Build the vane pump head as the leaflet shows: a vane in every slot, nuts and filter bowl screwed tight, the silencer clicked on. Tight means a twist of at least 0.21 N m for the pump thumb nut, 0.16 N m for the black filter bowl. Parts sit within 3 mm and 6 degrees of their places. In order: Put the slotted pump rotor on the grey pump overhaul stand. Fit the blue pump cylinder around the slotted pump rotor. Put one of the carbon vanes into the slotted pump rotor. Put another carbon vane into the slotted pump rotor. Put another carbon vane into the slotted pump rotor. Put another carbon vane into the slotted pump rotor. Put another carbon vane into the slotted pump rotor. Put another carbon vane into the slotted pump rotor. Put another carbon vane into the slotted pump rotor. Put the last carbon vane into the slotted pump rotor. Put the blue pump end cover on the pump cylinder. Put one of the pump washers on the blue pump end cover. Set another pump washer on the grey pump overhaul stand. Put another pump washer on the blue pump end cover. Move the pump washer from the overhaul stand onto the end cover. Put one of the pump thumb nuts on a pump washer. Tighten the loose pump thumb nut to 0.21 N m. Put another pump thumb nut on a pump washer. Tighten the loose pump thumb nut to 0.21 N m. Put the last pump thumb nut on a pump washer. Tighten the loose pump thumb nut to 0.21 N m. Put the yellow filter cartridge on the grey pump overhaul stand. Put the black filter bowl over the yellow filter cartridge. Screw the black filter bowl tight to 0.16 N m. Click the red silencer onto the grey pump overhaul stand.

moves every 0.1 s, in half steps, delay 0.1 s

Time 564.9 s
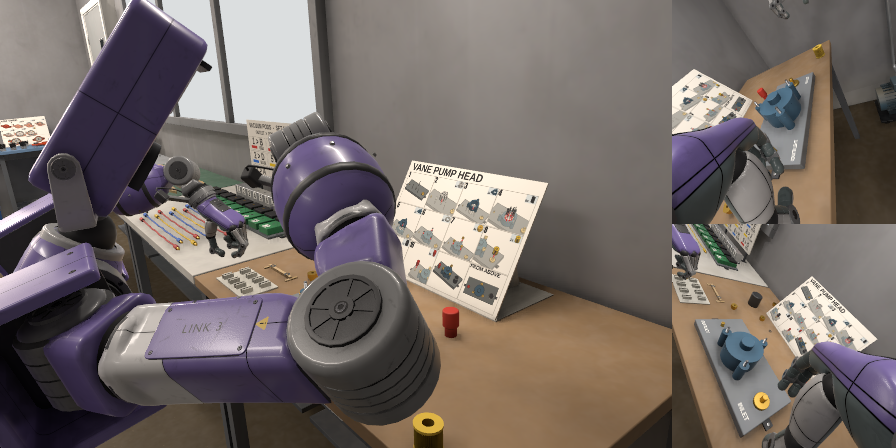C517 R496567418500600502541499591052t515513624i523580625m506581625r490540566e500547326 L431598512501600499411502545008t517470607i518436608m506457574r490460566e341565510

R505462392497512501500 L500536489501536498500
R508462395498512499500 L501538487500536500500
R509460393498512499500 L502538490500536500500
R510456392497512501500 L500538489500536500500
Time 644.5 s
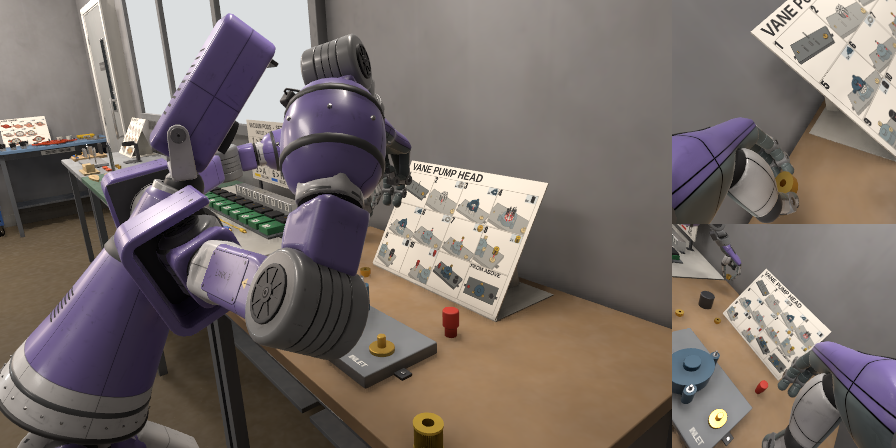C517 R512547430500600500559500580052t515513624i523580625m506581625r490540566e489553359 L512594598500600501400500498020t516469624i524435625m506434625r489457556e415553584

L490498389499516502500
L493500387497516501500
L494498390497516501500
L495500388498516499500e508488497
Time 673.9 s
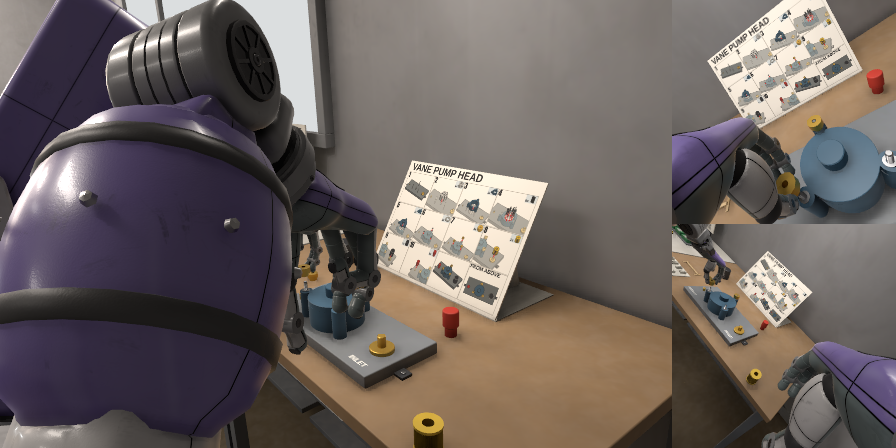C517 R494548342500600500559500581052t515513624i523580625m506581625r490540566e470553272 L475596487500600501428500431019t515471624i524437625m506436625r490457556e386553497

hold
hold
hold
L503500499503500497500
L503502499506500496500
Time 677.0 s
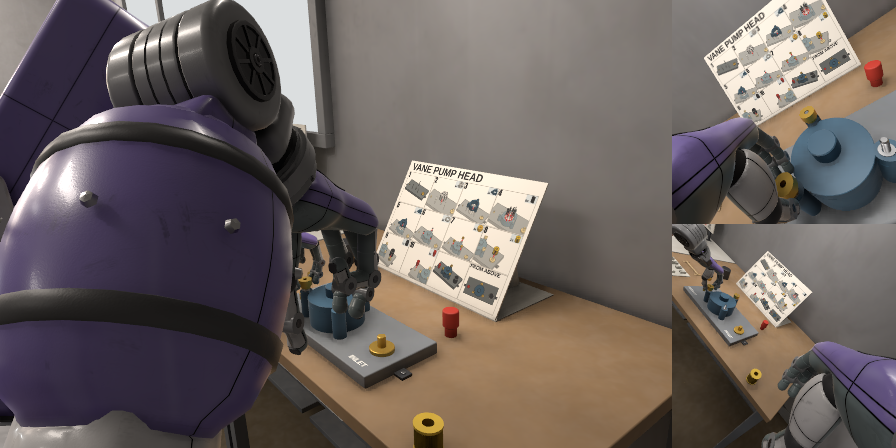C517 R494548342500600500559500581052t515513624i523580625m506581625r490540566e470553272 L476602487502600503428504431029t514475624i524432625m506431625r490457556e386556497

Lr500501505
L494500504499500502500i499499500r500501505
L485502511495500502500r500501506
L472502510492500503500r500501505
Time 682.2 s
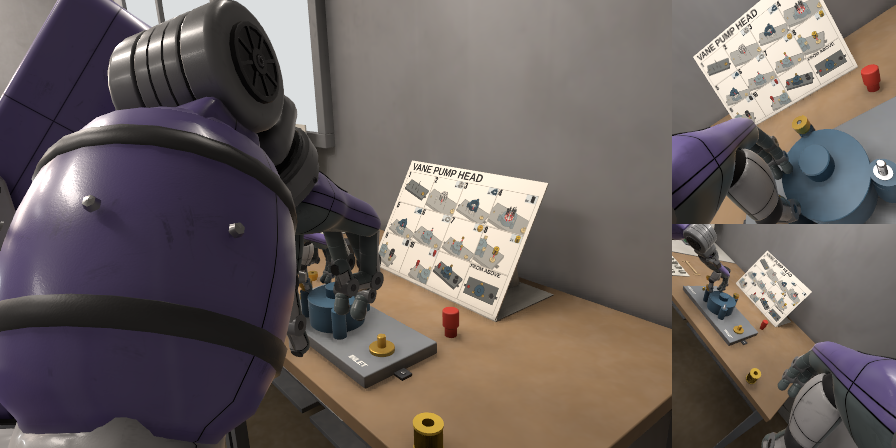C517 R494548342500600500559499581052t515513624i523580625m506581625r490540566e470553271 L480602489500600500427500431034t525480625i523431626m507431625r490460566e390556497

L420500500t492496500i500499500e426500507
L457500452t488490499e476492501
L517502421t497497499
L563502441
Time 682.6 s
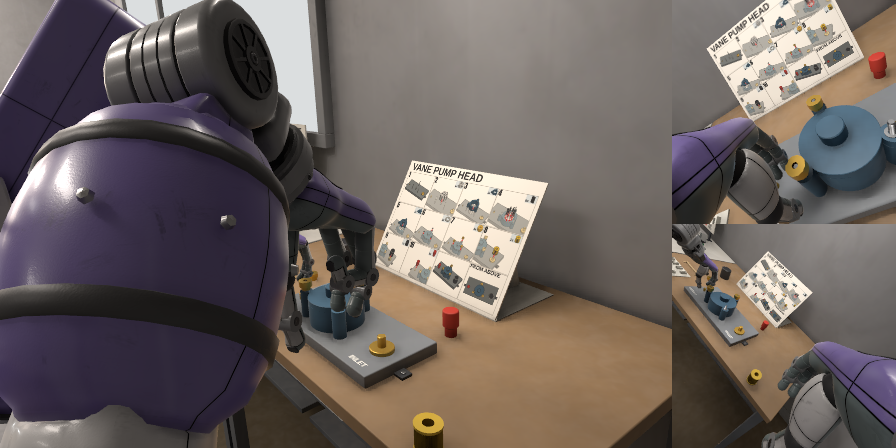C517 R493547343500600500559500581052t515513624i523580625m506581625r490540566e471553272 L471602485500600501429501429037t515476624i522418627m506429625r490460566e384555497

L580502489i501514498
L545502542m501510498
L481502579i500501500m500503500e454502507
L434502555
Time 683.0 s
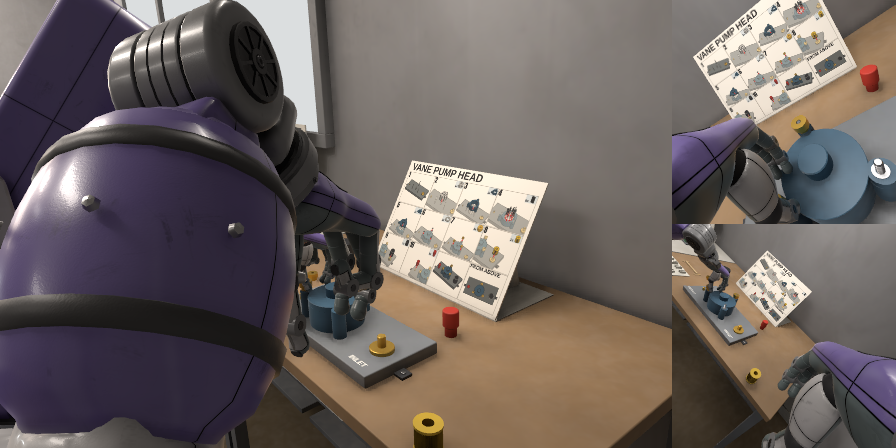C517 R494548342500600500559500581052t515513624i523580625m506581625r490540566e470553271 L480602489500600500427500431034t524480625i523432625m506431625r490460566e389555497

L421500505t492496500
L459498451t492492499m500499500
L517502421t498498500
L565502442t499500500
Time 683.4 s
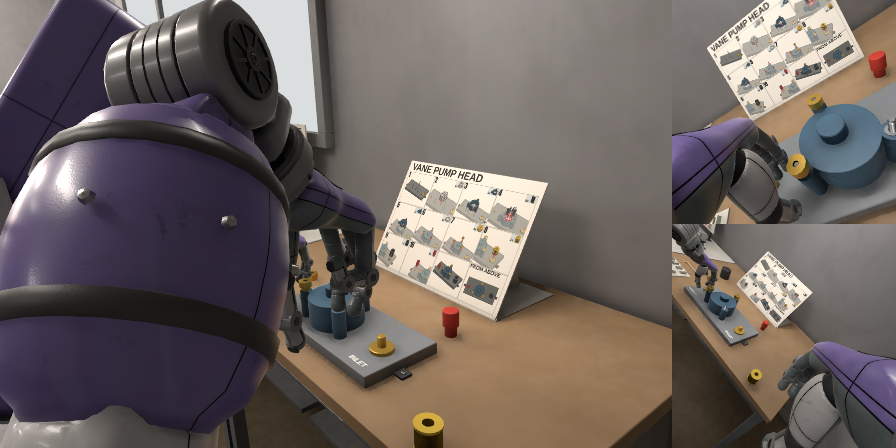C517 R493547343500600500559500581052t515513624i523580625m506581625r490540566e471553272 L471602486500600501429501429037t514476624i521418626m506430625r490460566e383556497

L584502491t501500500i502514499e577490490
L547498543i501507499m501509498
L486496578i500501499
L447498561i500499500m500501500
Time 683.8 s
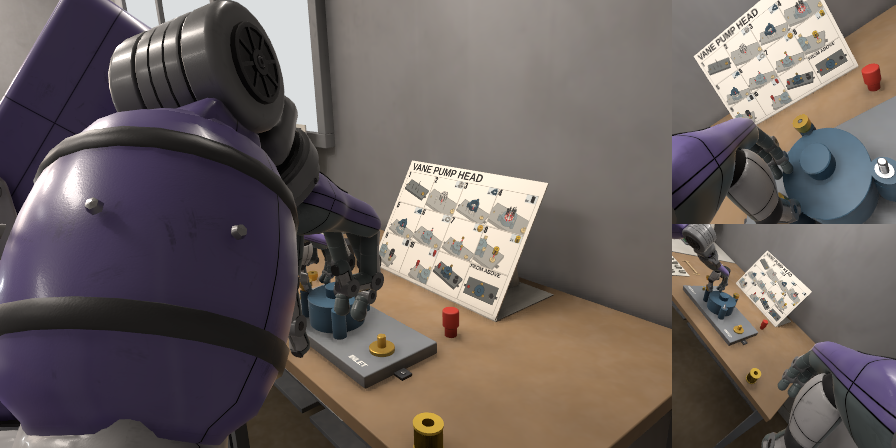C517 R494548342500600500559500581052t515513624i523580625m506581625r490540566e471553272 L480602490500600500427500431035t526481625i524432625m506431625r490460566e389555497

L448500518t492495499
L476500484t491488499
L511502463t496496500
L521502470t497499500
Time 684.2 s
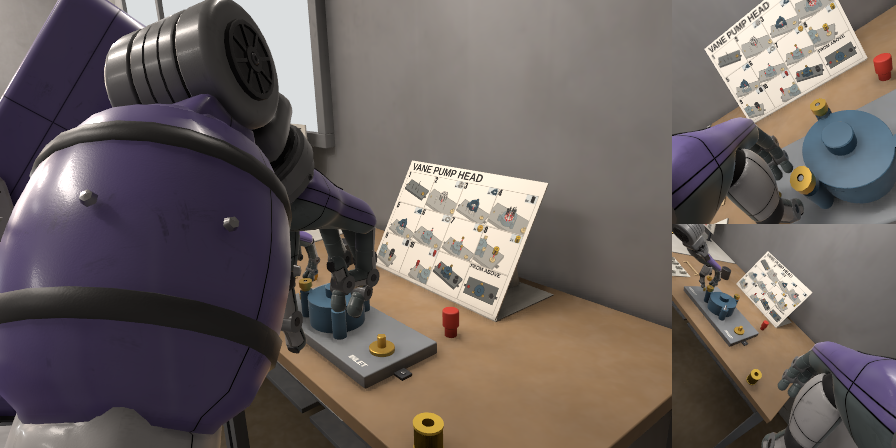C517 R494547343500600500559500581052t515513624i523580625m506581625r490540566e471553272 L474602489500600500428500431030t516476624i523430625m506430625r490460566e384556497

L512502486t499501500
hold
hold
hold
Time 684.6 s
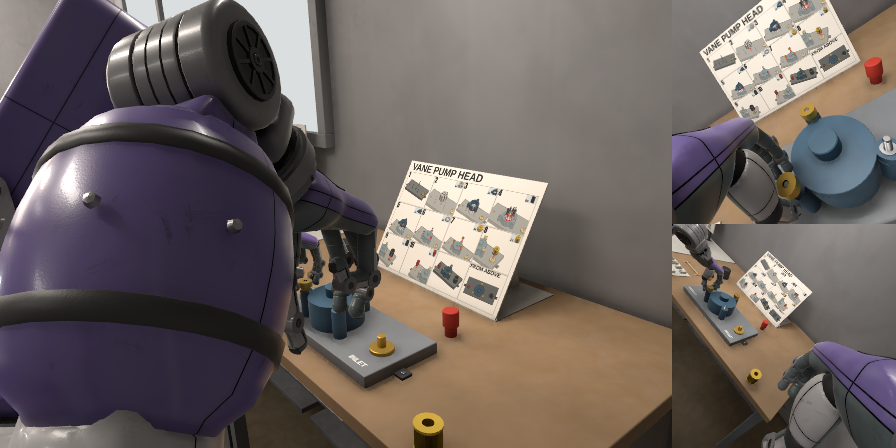C517 R494548342500600500559500581052t515513624i523580625m506581625r490540566e471553272 L475603487500600500428500431031t515476624i523430625m506430625r490460566e386556497

hold
hold
L491498505
L482496508
L466496504498500499500e467492502
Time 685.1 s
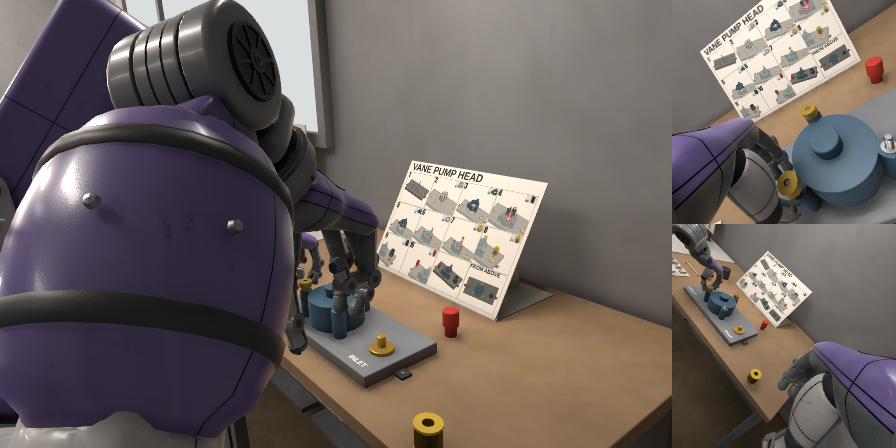C517 R494548342500600500559500581052t515513624i523580625m506581625r490540566e471553272 L474602488500600500428500431031t515476624i524430625m506430625r490460566e384556497

L465500490e465496501
L505502461e520494499
L552504441i499508499
L576502473i500514498
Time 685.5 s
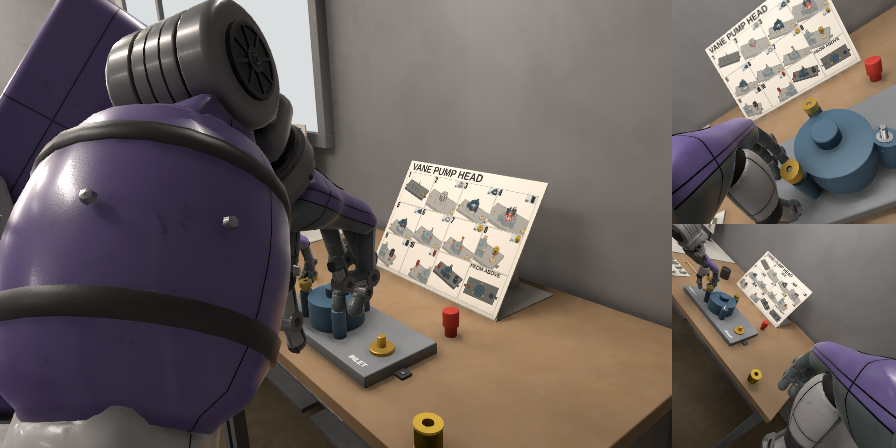C517 R493547343500600500559500581052t515513624i523580625m506581625r490540566e471553272 L474602484500600500429500430038t515476624i524424626m505423626r490460566e387555497

L570502518i500511498
L512504565i500501500
L454506572i500498501
L425502526i500497501e421502509
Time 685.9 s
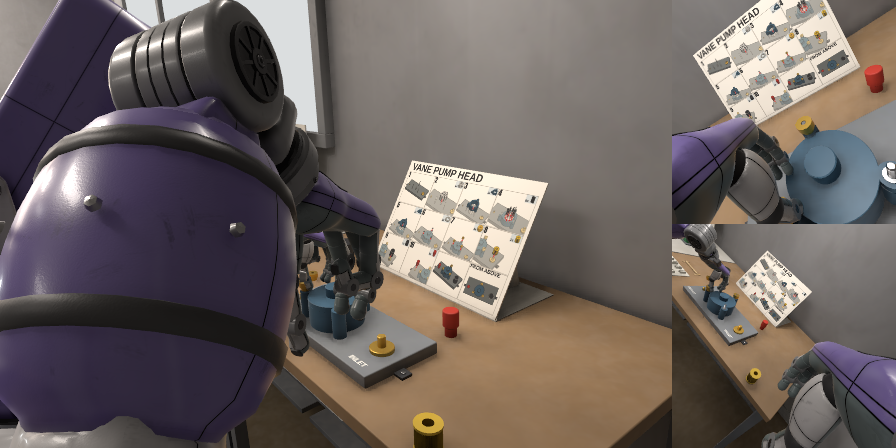C517 R494548342500600500559499581052t515513624i523580625m506581625r490540566e471553272 L479602491500600499428499431032t529478624i523432625m506430625r490460566e388556497

L429500473t489498500
L483496435t489494499i500499500
L543498427t497498500
L571502468i501510498
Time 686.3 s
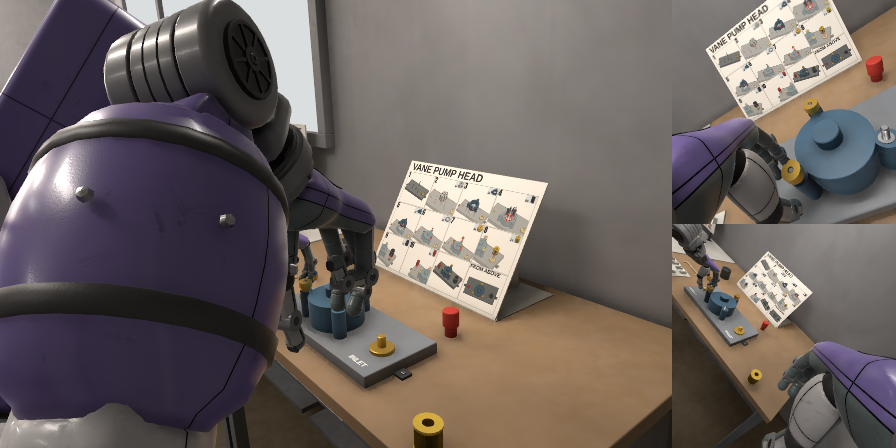C517 R493547343500600500559500581052t515513624i523580625m506581625r490540566e470553272 L474602484500600500429500430038t514476624i524424626m505423627r490460566e387555497

L567504521t501500500i500509498e551496493
L510502567i500502500e484496502
L453502567i500499501
L426500524
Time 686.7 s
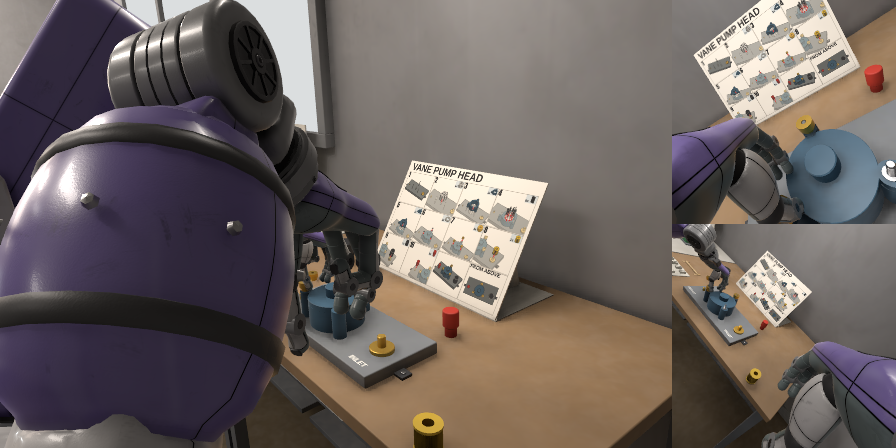C517 R494548342500600500559499581052t515513624i523580625m506581625r490540566e470552271 L479602490500600499427499431035t529481625i524431625m506430625r490460566e388555497

L429500478t488496500i500499500
L487500436t492494499
L547502426t498498500
L580500463i501511499e586490490
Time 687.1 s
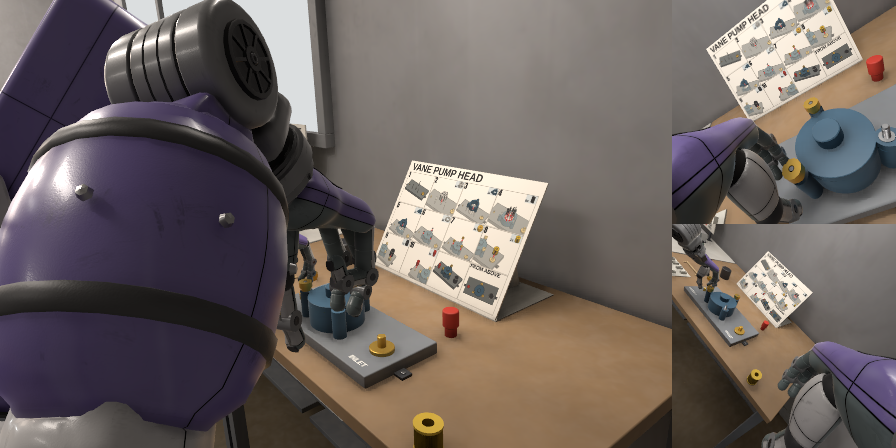C517 R493547343500600500559500581052t515513624i523580625m506581625r490540566e470553272 L474602484500600500429500429038t514476624i524423626m504423627r490460566e387555497

L575498511t501500500i500510498m501507498e560492490
L515496564i500502500m501504499e488498502
L458500576i500499500m500501500
L444504538
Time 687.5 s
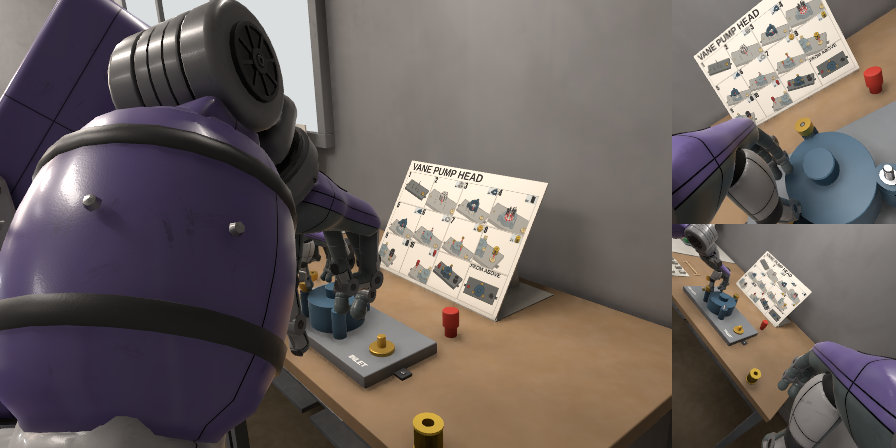C517 R494548342500600500559499581052t515513624i523580625m506581625r490540566e470553271 L480601490501600499428500431029t529475624i524431625m506431625r490460566e389555497

L453508498t489502501
L479512478t480507502
L497516475t478514503
L506514485t479512502
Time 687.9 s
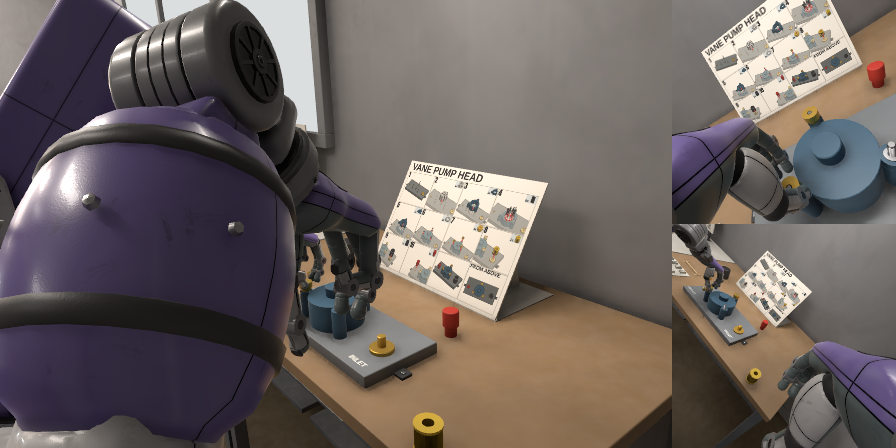C517 R493548342500600500559500581052t515513624i523580625m506581625r490540566e470553272 L475603487500600499428500430031t519476624i524430625m506431625r490460566e386556497

Lt490502500
Lt499498500
Lt503496500
Lt504497500
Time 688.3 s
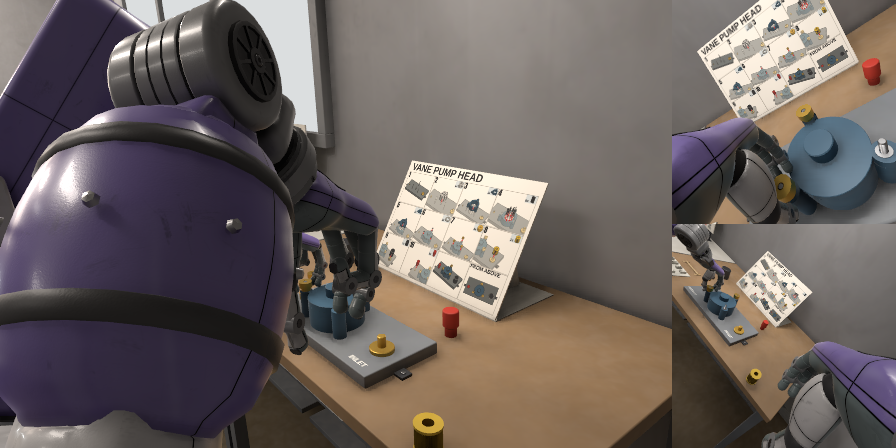C517 R494548342500600500559500581052t515513624i523580625m506581625r490540566e470553272 L476603486500600500428500431032t512478624i524430625m506431625r490460566e387556497

L497496503t503499500
L495494507
Lt501500500
hold
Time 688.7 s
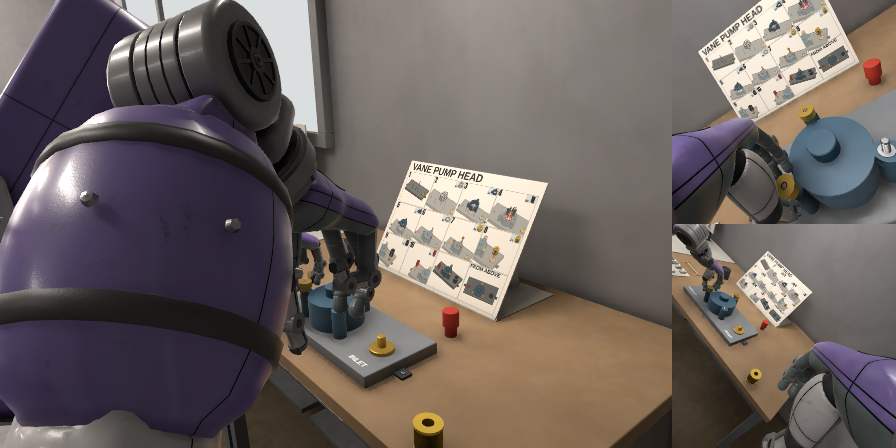C517 R494548342500600500559500581052t515513624i523580625m506581625r490540566e470553272 L476603487500600500428500431031t515477625i524430625m506431625r490460566e386556497

hold
Lt500495500i500504500m500505500
hold
Lt500495500i500504500m500505500
Lt500500499i500504500m500505500
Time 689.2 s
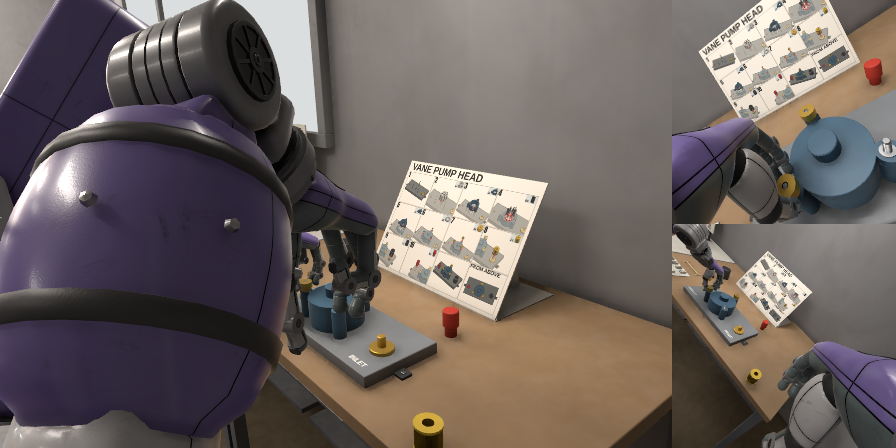C517 R494548342500600500559500581052t515513624i523580625m506581625r490540566e470553272 L476603487500600500428500431024t515473625i524434625m506435625r490460566e386556497

L500500500i500504500m500505500
Li500504500m500500499
Lt501493499i499502499m500503498
Lt502478494i499508497m500509495r500500498
Lt503468489i498514495m499515494r500500497
Lt503475492i498512496m499512495
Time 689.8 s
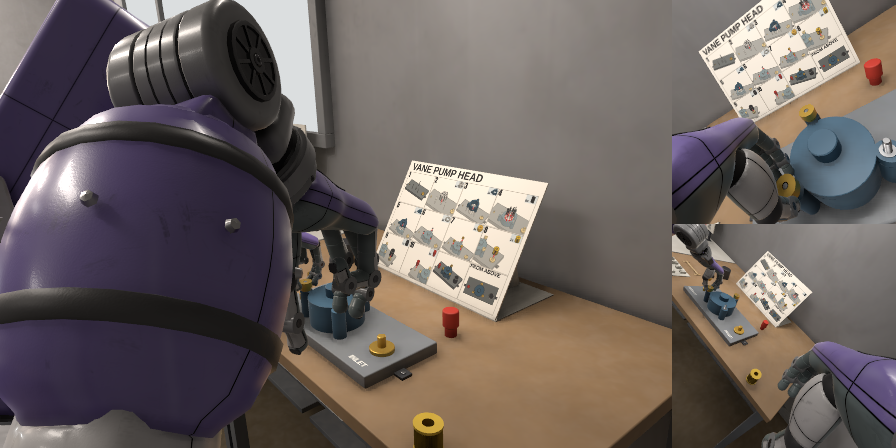C517 R494548342500600500559500581052t515513624i523580625m506581625r490540566e470553272 L476603487500600500428500431019t515471624i524437625m506437625r490460565e386556497

Lm500512495r500500497
Lm500512495r500500497
hold
L500498500500510500500r500500497
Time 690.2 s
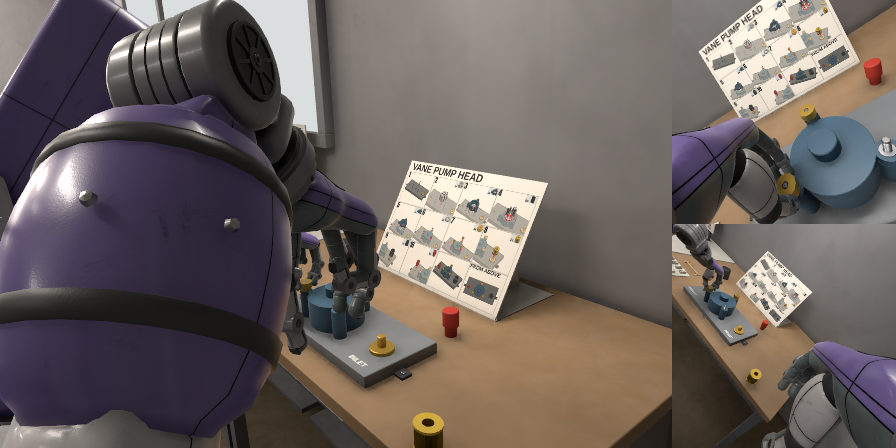C517 R494548342500600500559500581052t515513624i523580625m506581625r490540566e470553272 L476603487500600500428500431019t515471624i523437625m506438625r490459561e386556497

L500498500500530500500
L499498502500542500500
L500498500501548498500t501476491m500511496r500499498
L500498500501548498500e471498501
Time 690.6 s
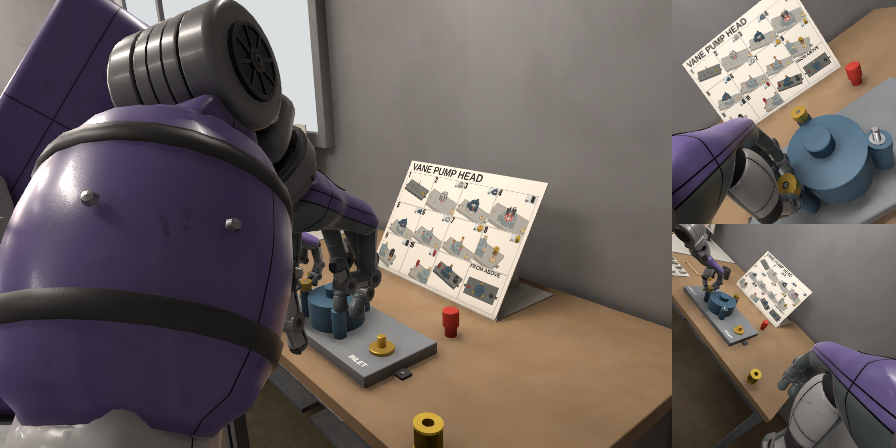C517 R494548343500600500559500581052t515513624i523580625m506581625r490540566e470553272 L476602487500600500414499448018t518471624i523436625m505440624r490459558e381557498

L498498499501548498500t497475490i499514495
L499498497500548500500t496472489i498517494m500511495r500499499
L501498498498548499500t495470487i497518493m500513493
L502498496498548499500t494469486i497519493m500514493r500499499
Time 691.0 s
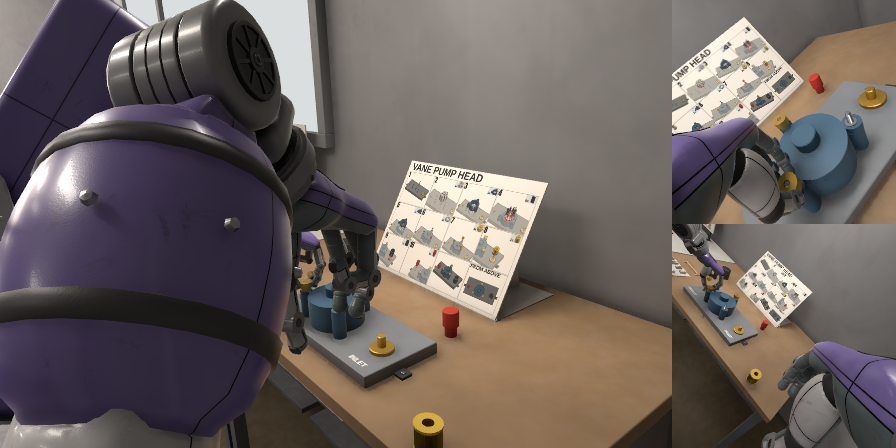C517 R494548343500600500559500581052t515513624i523580625m506581625r490540566e470553272 L475602488500600500402500480016t521469624i524436625m505440625r490458556e377557498

L500498496500550500500m501513493
L500498496500544500500t492469486
L500498496500532500500
L499498493500520500500
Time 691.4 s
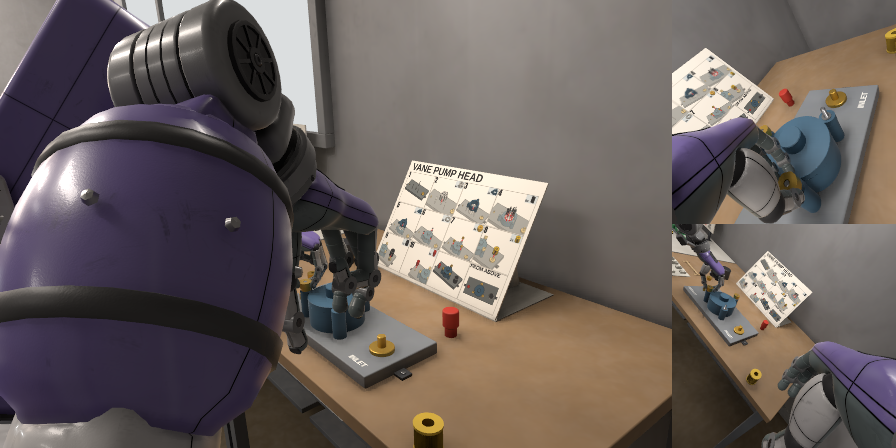C517 R494548343500600500559500581052t515513624i523580625m506581625r490540566e470553272 L475603488500600500401500511015t523469623i524436625m505441624r490457556e378558498

L499498493500518500500t490469486
L499498497500496500500
Lt489470486
hold
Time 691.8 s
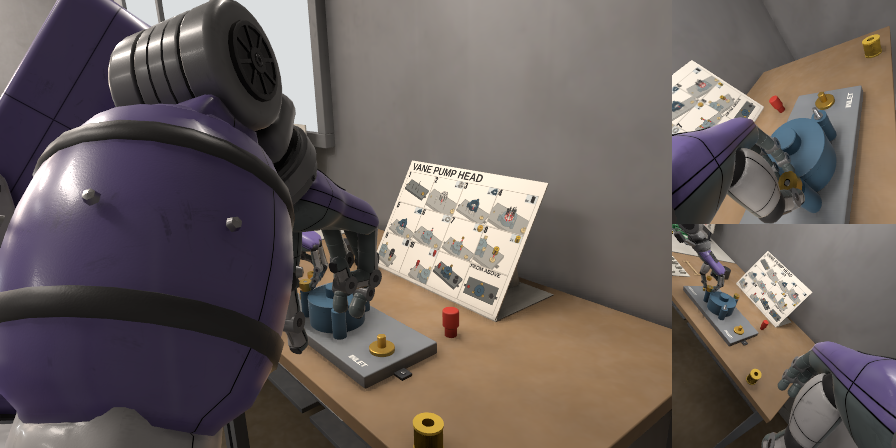C517 R494548343500600500559500581052t515513624i523580625m506581625r490540566e470553272 L475603488501600500401501514016t522469623i525436625m505441624r490457556e377559498

Lt488469486m500513494
hold
Lt494479492i498513496m500508496
Lt499495499i499503499m501502499
Lt501501500i500499500m501500500
L501500498t501501500i500499500m501499500
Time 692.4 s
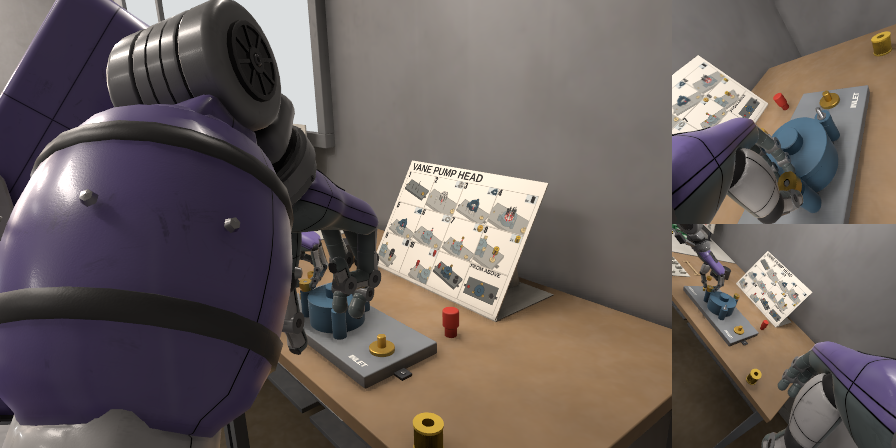C517 R494548343500600500559500581052t515513624i523580625m506581625r490540566e470553272 L475602488501600500401501513018t521470624i525435625m505440625r490457556e377558498

Lt500502500i500499500m500498500
Lt499502500i500498500m500497500
Lt497506500i499493500m500490500r500501502
Lt495509500i499492500m501486500r500501505
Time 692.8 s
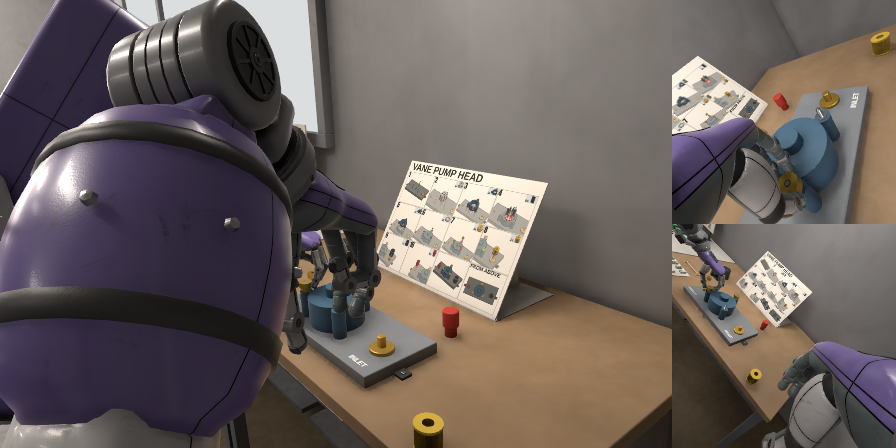C517 R494548342500600500559500581052t515513624i523580625m506581625r490540566e470553272 L476602488501600500401501514023t522473624i525432626m505437625r490457556e378558498

Lt495507500i499495500m502488500r500501506
Lm501495500r500501506
L499496502t498501500m501501500r500501505
L500480504m500502500r500501504
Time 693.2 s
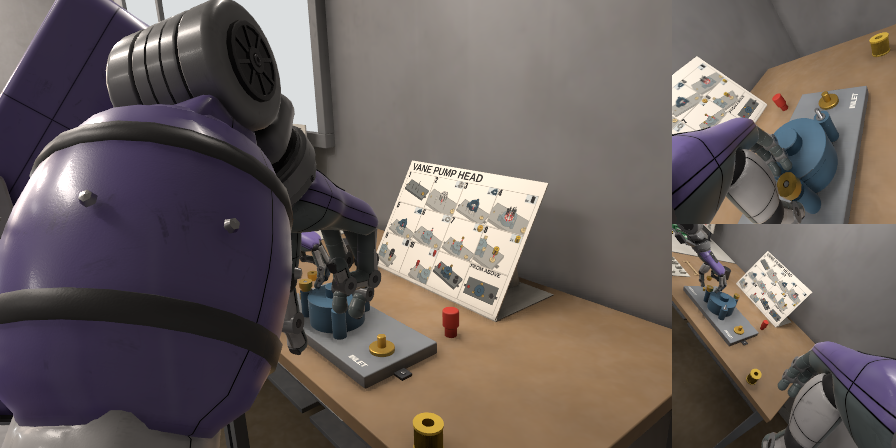C517 R494548342500600500559500581052t515513624i523580625m506581625r490540566e470553272 L475602488501600500401501514040t516480624i524426626m506424625r490459563e378558498

L500470515500496500500
L498482536500484500500t499500500
L496498557500472500500
L497506570500466500500
